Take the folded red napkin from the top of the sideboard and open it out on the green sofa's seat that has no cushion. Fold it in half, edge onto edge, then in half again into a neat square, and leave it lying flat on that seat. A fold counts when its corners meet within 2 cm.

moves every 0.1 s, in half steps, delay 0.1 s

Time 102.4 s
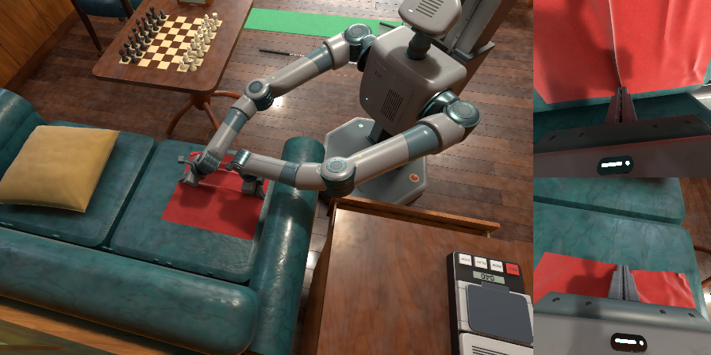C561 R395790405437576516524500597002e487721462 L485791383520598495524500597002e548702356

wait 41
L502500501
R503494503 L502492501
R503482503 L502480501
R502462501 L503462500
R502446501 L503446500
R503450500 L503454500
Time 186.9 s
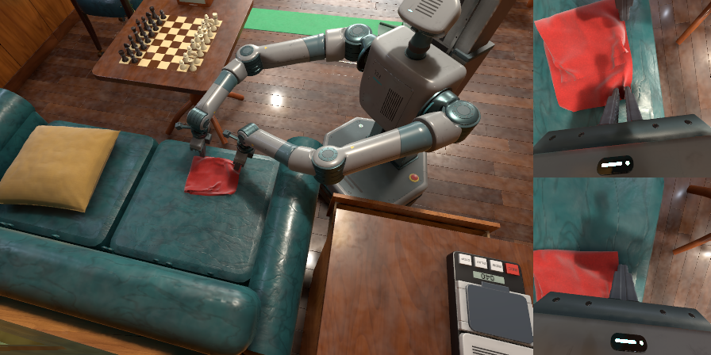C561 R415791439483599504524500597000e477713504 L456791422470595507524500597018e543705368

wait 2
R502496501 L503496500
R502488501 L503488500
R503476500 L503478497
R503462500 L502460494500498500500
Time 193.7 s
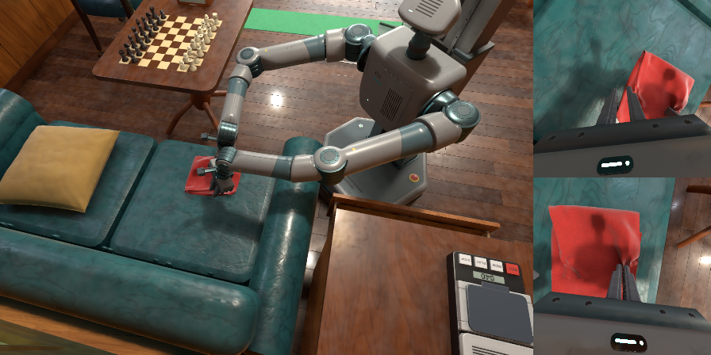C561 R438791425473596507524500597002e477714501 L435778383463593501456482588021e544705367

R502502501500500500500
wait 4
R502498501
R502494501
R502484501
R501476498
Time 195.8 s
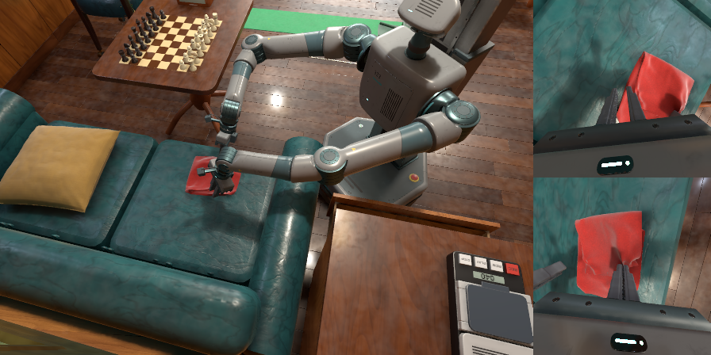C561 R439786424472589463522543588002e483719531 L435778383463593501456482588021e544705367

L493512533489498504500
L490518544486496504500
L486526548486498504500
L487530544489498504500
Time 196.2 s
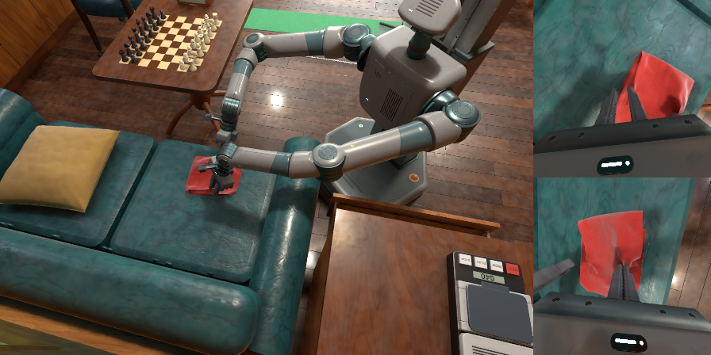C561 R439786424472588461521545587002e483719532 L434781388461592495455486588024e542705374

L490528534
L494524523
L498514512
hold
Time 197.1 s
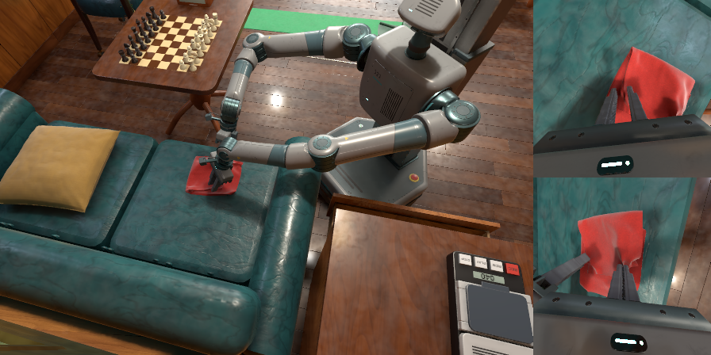C561 R439786424472588461521545587002e483719531 L431786393460591492455488589024e541709383

L500518500
hold
L503504497
hold
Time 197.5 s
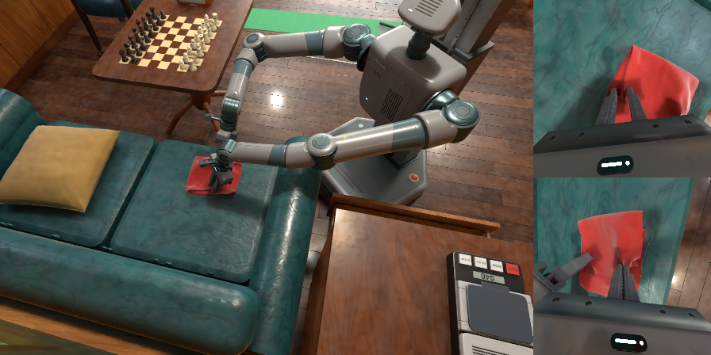C561 R439786424472588461521545587002e483719531 L431789393460591492455488589024e540711385

L504498501500500500490
hold
hold
hold
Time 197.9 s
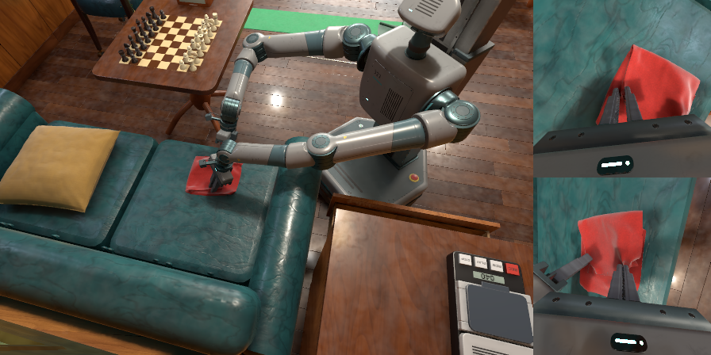C561 R439786424472588461521545587002e483719531 L431790394460591492455489589014e540712386

hold
L506496499499500502493
hold
L504496498
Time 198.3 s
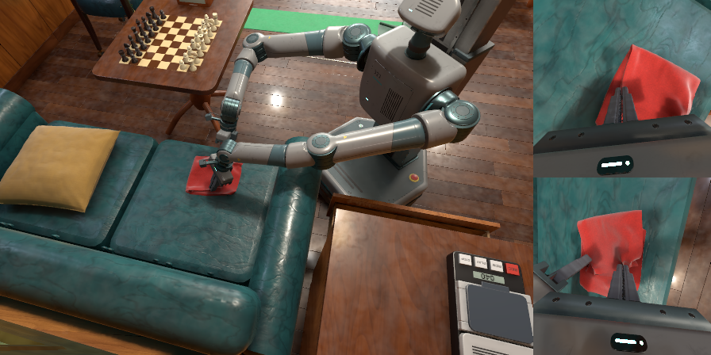C561 R439786424472588461521545587002e483719531 L431790394460591491455489589004e541712385

L503498500500500500500
hold
L504498501
hold
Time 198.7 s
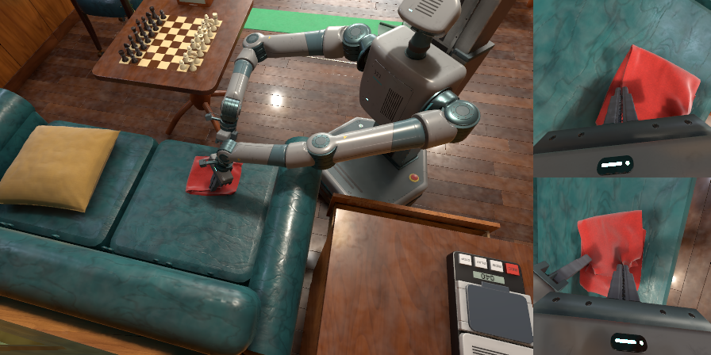C561 R439786424472588461521545587002e483719531 L430790394460591491455489589004e540712386

L506496499
L506496499500500500495
hold
hold
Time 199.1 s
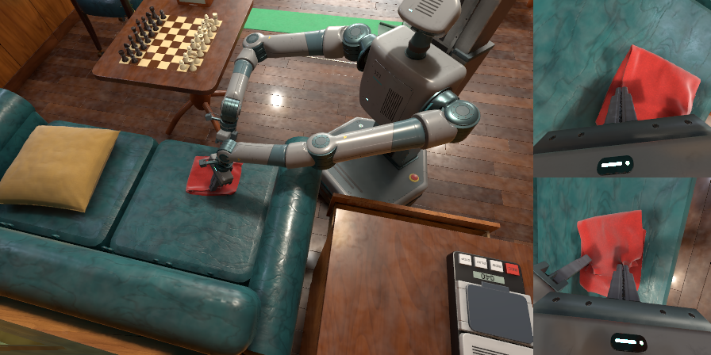C561 R439786424472588461521545587002e483719531 L431790394460591491455489589002e540712386

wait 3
R504496501 L506492499
R507492501 L508482499
R512488502 L511472499
R513484500 L514466499
R513486500 L514470499
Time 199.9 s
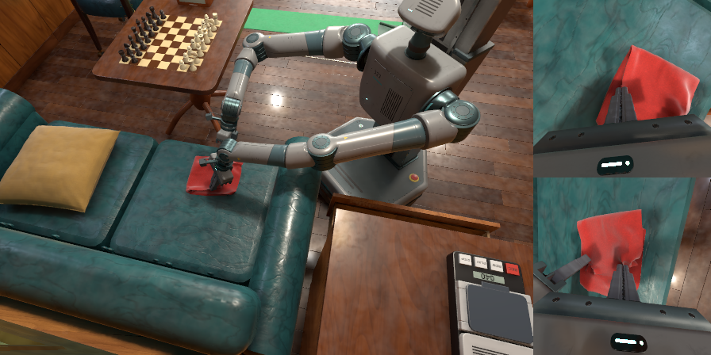C561 R440785424472588461522545587002e483719532 L431787394460591491455489589002e541709382

R508490499
hold
L504494501
hold
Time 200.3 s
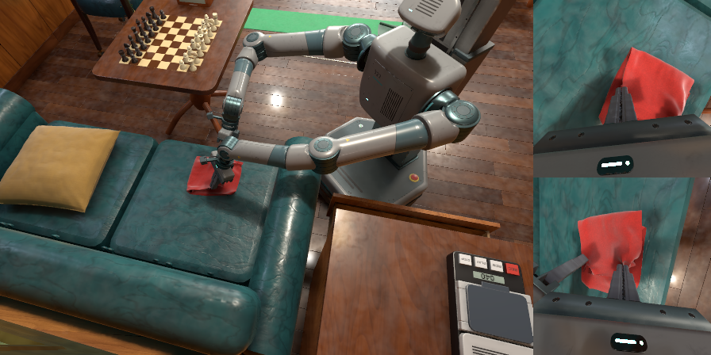C561 R441784424472588461521545587002e483718532 L432785394460591491455489589002e541708379

hold
hold
R511490499 L511490499501500498500
R521484499 L521484497501500496500
R538478498 L535476495502500491500e500476474
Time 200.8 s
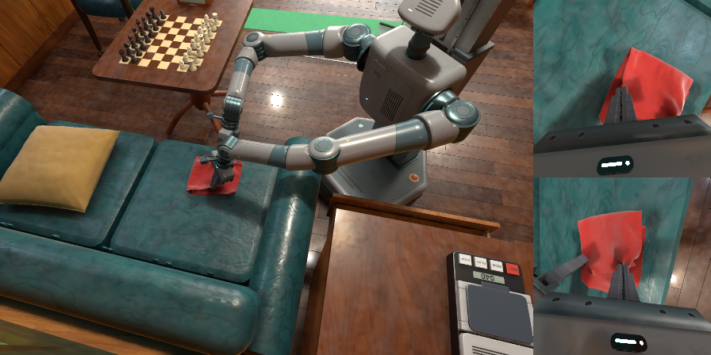C561 R443783424472588461521545586002e483718532 L434783394461592491455489589002e541707378

R551480498 L548478493503500487500
R561494496 L553490492503500484500
R562510494e502504501 L554506490504500483500
R556526495e503512500 L550522492503500484500
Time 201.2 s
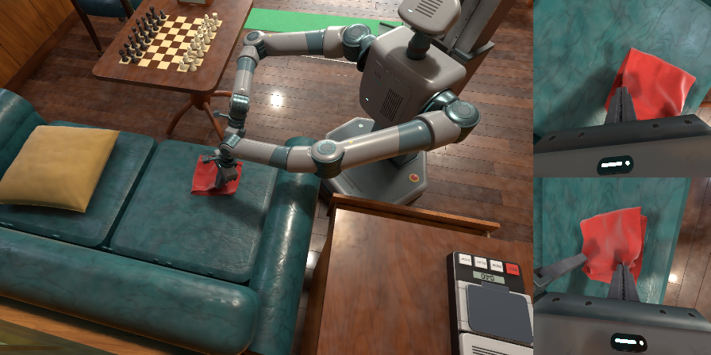C561 R451782424472588461521545587002e483718534 L441782392468595493454491589002e542703371

R546532494 L542528493503500487500
R535530495 L532528495503500490500
R525524498 L524522496
R514514499 L514512499501500496500
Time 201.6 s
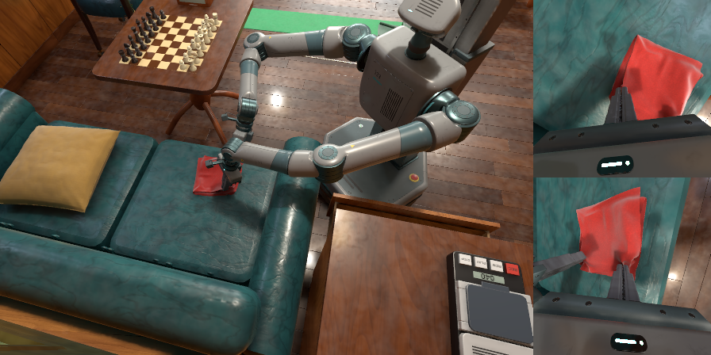C561 R457787423472588461521545587002e484721533 L446787392474596495454492588002e543705369

R507506501
L504500498
hold
L503498500
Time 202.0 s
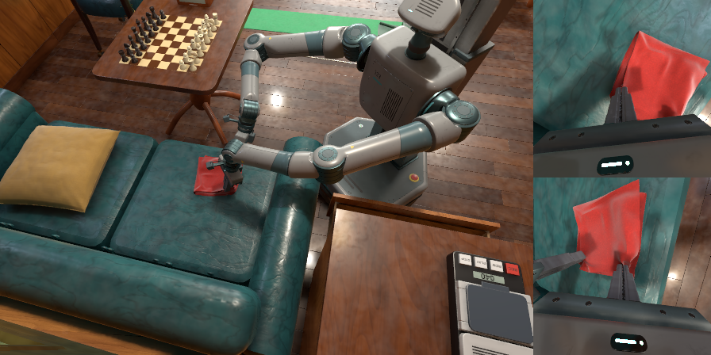C561 R457788423472588461521545587002e484721533 L447788391475597494454493588002e543705369

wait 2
R502494501506500499500 L502494501
R502490504515500497500 L502492504
R505488509528500494500 L502490510
R507488514536500491500 L503490515
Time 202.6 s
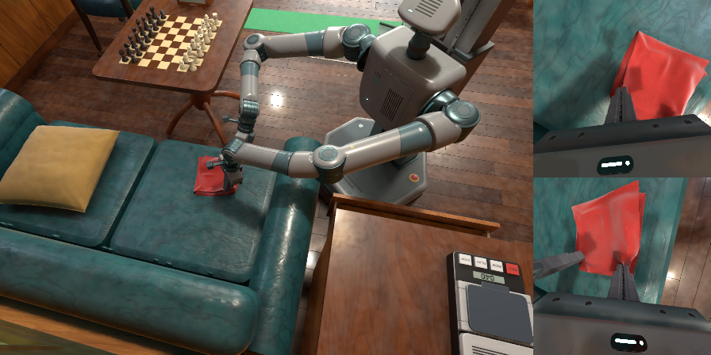C561 R457787424474590466522540589002e483720531 L447787392474597494454493588002e543705369

R509494515538500492500 L503492518
R507496516532500493500 L504496517
L504498511
hold
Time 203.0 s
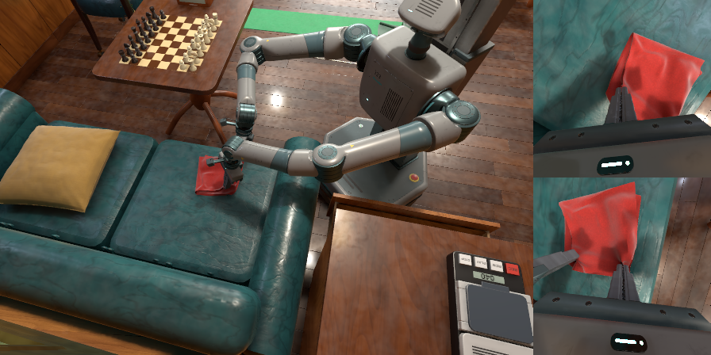C561 R458787426478596483523522595002e480717522 L447786395474596494454493588002e543705370

R503498503
R502498501
L503498500
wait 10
R502490501506500499500 L502492501502500501500
R502482504510500498500 L502488504503500500500
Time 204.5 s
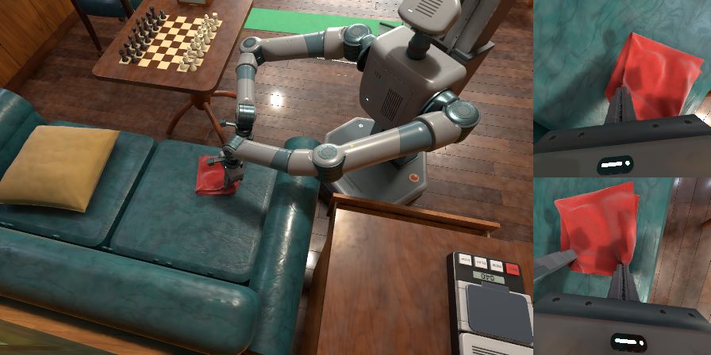C561 R458787426478596484523521595002e480716521 L447786395474597494454493588002e543705370

R502476504515500497500 L502482504504500501500
R502474507515500497500 L502482504504500501500
R502482504513500497500
hold
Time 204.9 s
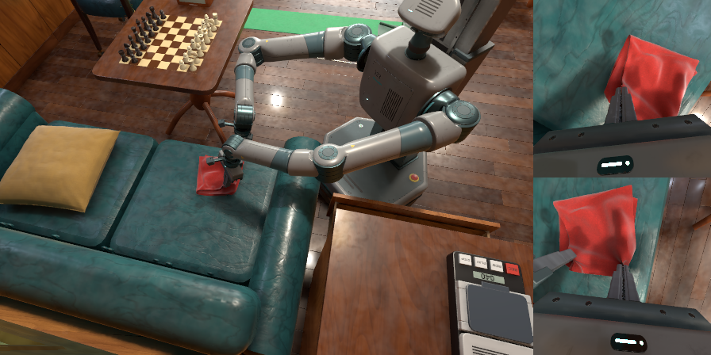C561 R458783427480598491523514596002e479714518 L447784396474597496454491588002e543704369

R502494501
hold
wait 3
R503502500 L503500500
R503508500 L503504500
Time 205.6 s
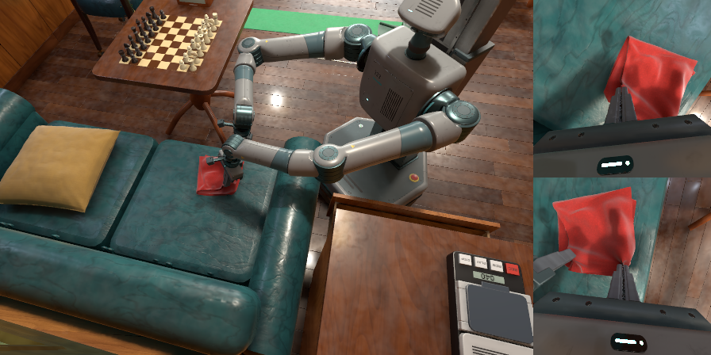C561 R458783427480598493524512596002e479713517 L447784396474597497454491588002e543704369

R503516500 L504510498
R504522498 L503514497
R502522494 L502516494
R500520490 L502514488
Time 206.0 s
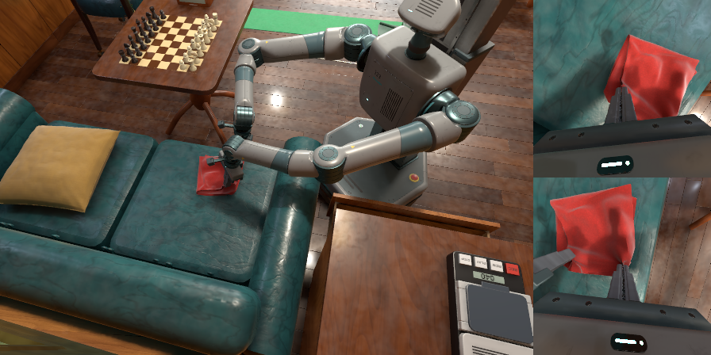C561 R459786427480598493524512596002e479715516 L447786396474597497454491588002e543705369

R499516486 L501512486
R498514483 L500510482
R497510485 L500508484
R497506487 L499506486
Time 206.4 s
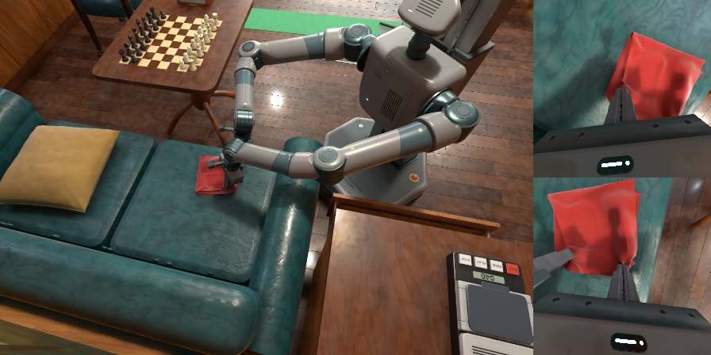C561 R458789425480598493524512596002e479717514 L447789393474597497454490588002e544707368

L500504490
hold
hold
hold
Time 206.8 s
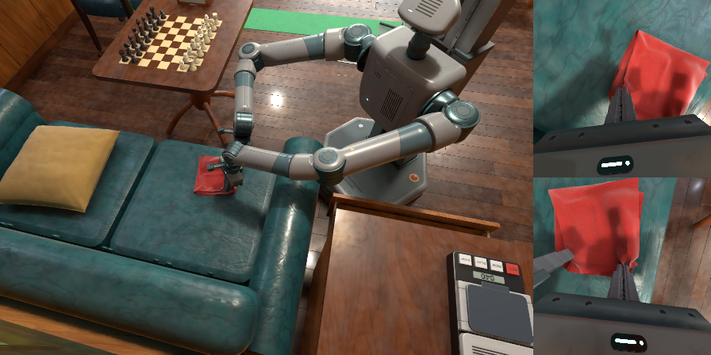C561 R458789424480598493524512596002e479717513 L446789392474597497454490588002e544707368

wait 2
R503500500503500500500
R504502498
R504504498506500499500
R506502499506500499510
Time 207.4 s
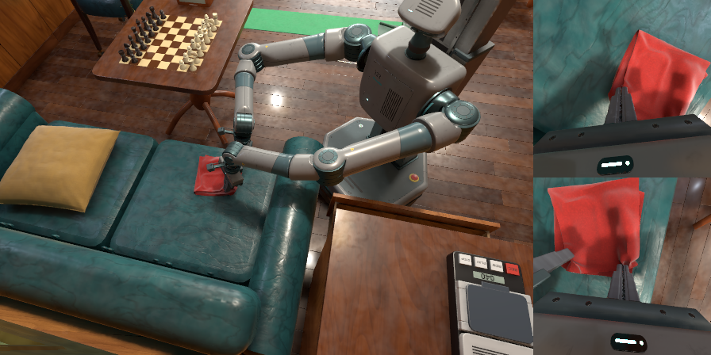C561 R458790423480598494523511597002e479717512 L446789392474597497454491588002e544707368

hold
R503500500
hold
R501498498500500500505
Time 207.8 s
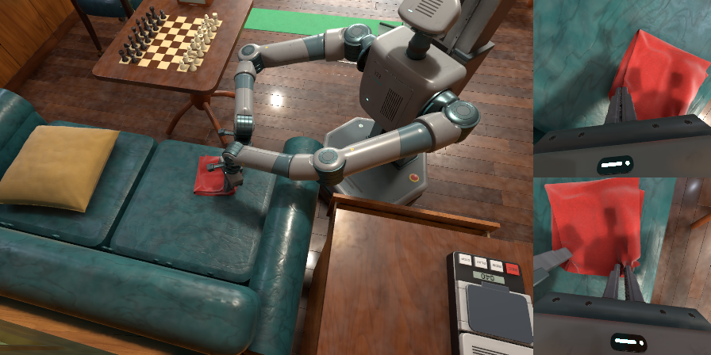C561 R458790423481598496524509597012e479717511 L446789392474596497454491588002e544707368

hold
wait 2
R502496501
R502486501 L501498498
R502476501e497484497 L501498496
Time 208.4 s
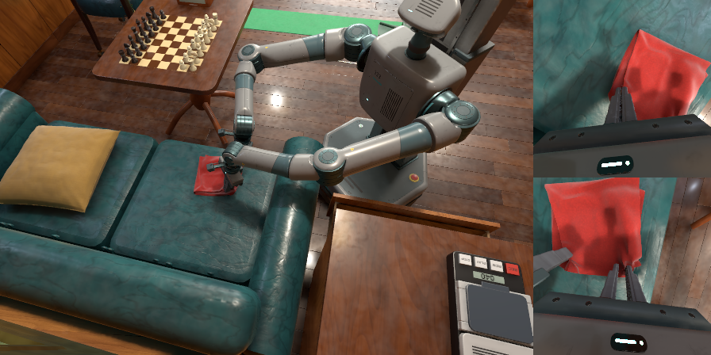C561 R458790423481598496523509597017e479717511 L446789392474596497454491588002e544707368

R502466501 L501498493
R502464501 L501498493500500500510
R502472501 L502498494500500500507
hold
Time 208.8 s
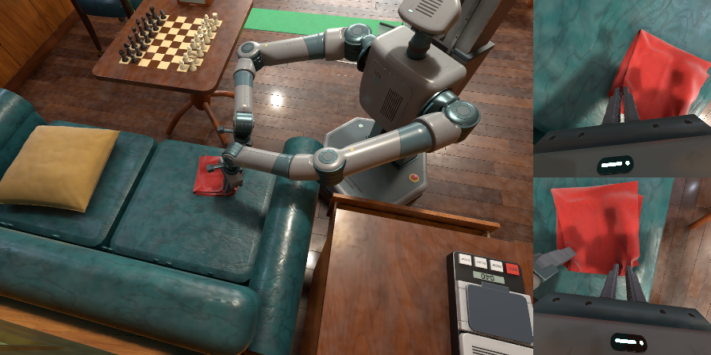C561 R458785424481598495524509597017e478714511 L446789391474597497454491588008e544707368

hold
L501498498500500500510
hold
hold
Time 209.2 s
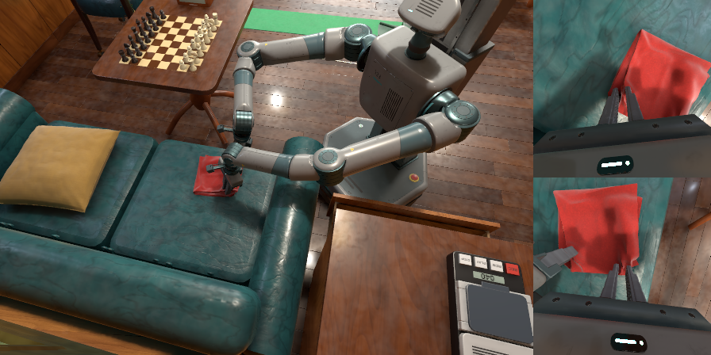C561 R459785424481598496524509597017e478714511 L446790391474597497454491588018e544708368

hold
R500496500 L503494500
R497490503 L506484499
R495482506 L505468497
R487472513 L506446492501504498500
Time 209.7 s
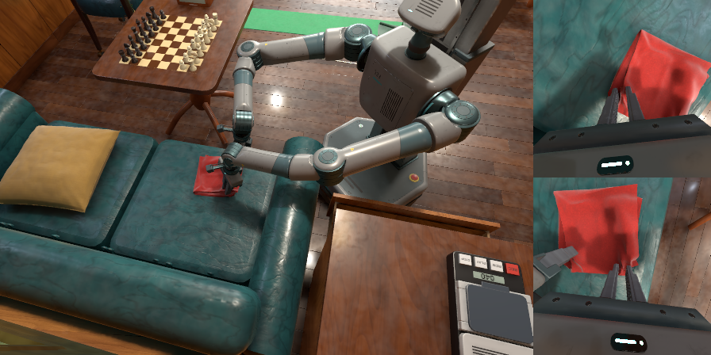C561 R458783424481598496523509597017e478713512 L446787391474597497454491588018e544707368

R482466519500502500503 L507430488503510497500e500460487
R478466521 L507426485504516495500
R479474519 L507432482504518495500
R486484514 L506454487504516495500
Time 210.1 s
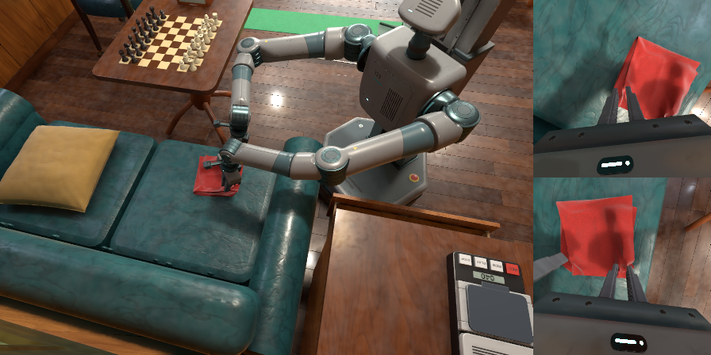C561 R455779427481598496524509597020e478711514 L447776388476597500461490591018e544700365

L505474491
hold
R500496500
hold
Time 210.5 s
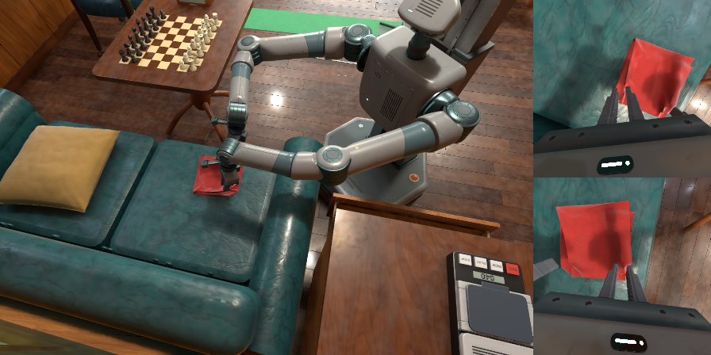C561 R454778428481598496524509597020e478710515 L447775388477597502464490593018e544699364

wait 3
R507506495505500504495
R512516489509500508489
R520528482517500511500
R525538479520500514500
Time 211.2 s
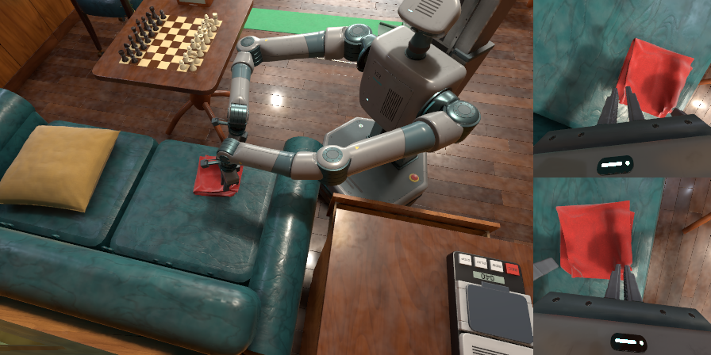C561 R454780427479598498524507597008e478711512 L447775388477597502463490593018e544699364

R524542481517500511500
R520544485
R513538490505500504500
R507530495
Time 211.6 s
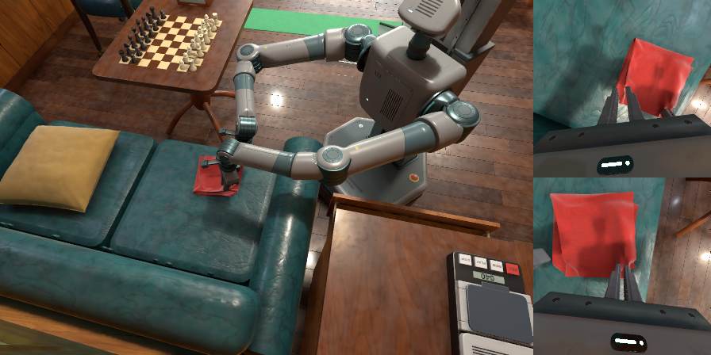C561 R458787424474596506524500597008e478714504 L447775388477597502463490593018e544699364

R504522498
R501514498
hold
R501502498
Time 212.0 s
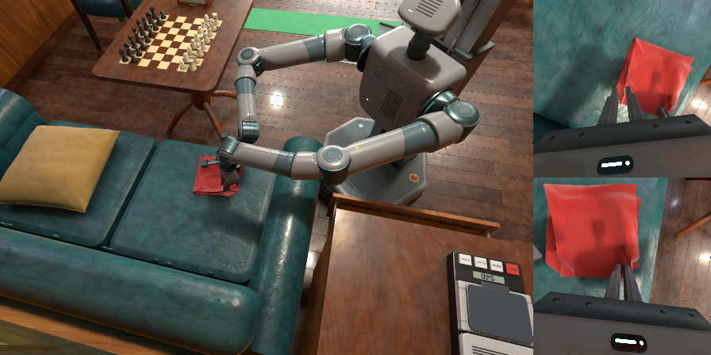C561 R458791424473596507524500597008e478716504 L447775388477597502463490593018e544699364

hold
L501498498
hold
hold
R500498500
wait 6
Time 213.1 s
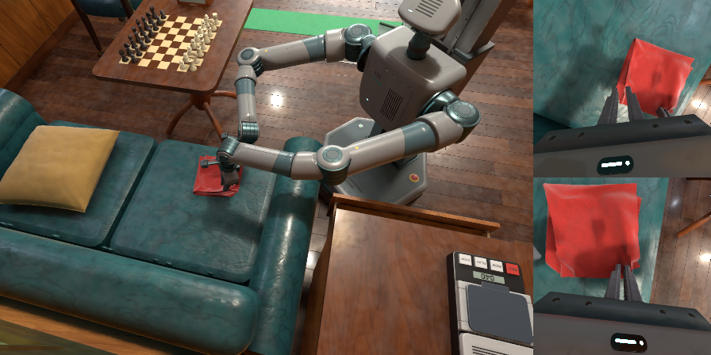C561 R458791424473596507524500597008e478716504 L447775387477597502463490593018e544699364

hold
R503498500500500500508
hold
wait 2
R500498500500500500508
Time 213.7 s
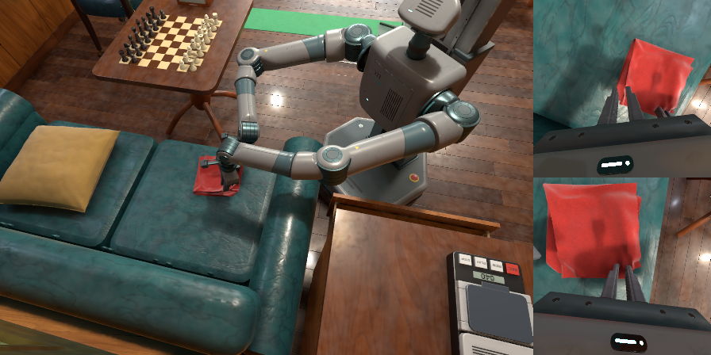C561 R458791424473596507524500597016e478716504 L447775387477597502463490593018e544699364

hold
R500498500500500500506
hold
hold
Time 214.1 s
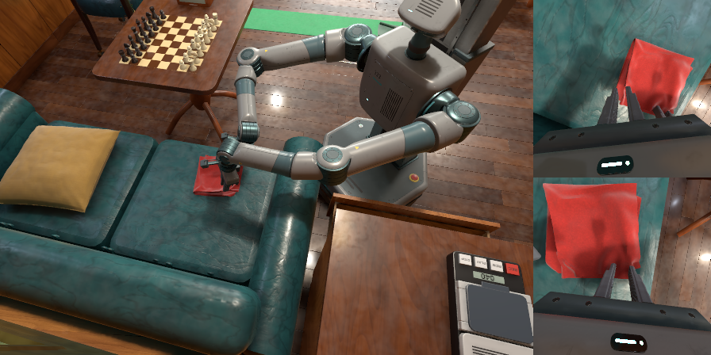C561 R458791424474596507524500597030e478716504 L447775387477597502463490593018e544699364

hold
R503496500
R503490500
R502480501500500500497
R496466507498500496500
R490454515496500492495
R482452524496500486500
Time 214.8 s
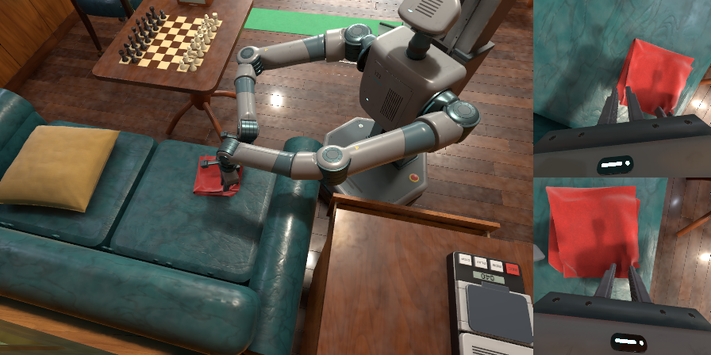C561 R457787425475597506524500597030e478714505 L447775387477597502463490593018e544699364

R479458529496500483500
R485472521
R491486514499500492500
hold
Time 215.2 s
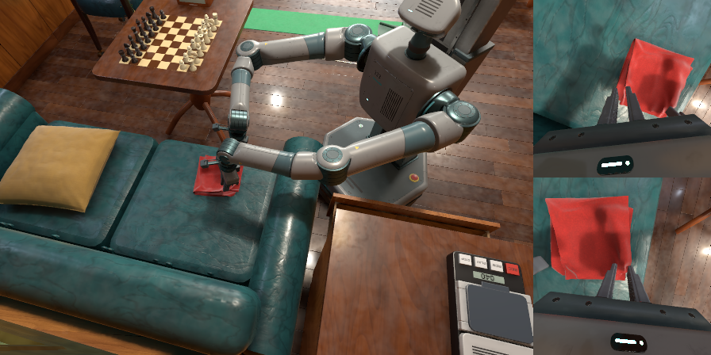C561 R455782428482598504524500597025e477711510 L447775387477597502463490593018e544699364

hold
hold
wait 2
R506500499498506506500
R510504498498512512494
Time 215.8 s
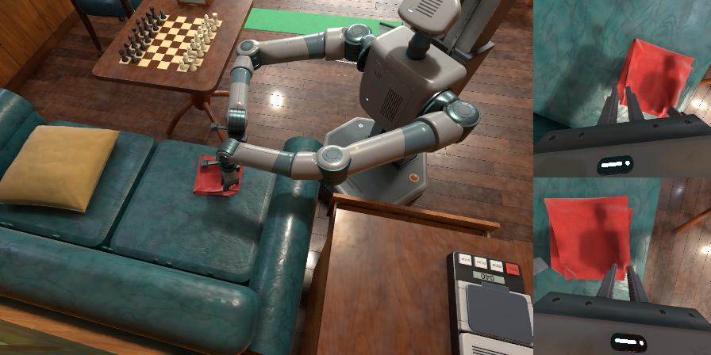C561 R454782429483598504524500597025e477711510 L447775387477597502463490593018e544699364

R518510497496520520500
R522514495496526527494
R526516493495528532500
R526518493495528532500
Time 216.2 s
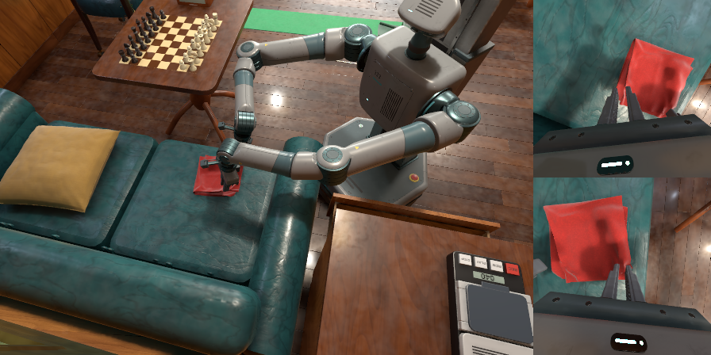C561 R457784428471595505536506593015e478714509 L447775387477597502463490593018e544699364

R525522495497520523500
R520526498499512514500
R513528497499506507500
R507526498
